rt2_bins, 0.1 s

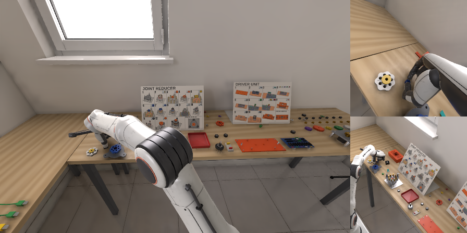R 617 542 4, 1 6 -100, 93 38 3, 3, tips 24 49 155, 26 82 157, 9 64 89, -14 61 80, -31 59 72. Base. Camera 30 154 586, 83 -4 -56, -5 -100 0

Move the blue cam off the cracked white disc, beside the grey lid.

0 128 128 128 128 128 128 243 128 127 128 128 129 128 128 128 128 128 128 128 128 128 128 128 128 128
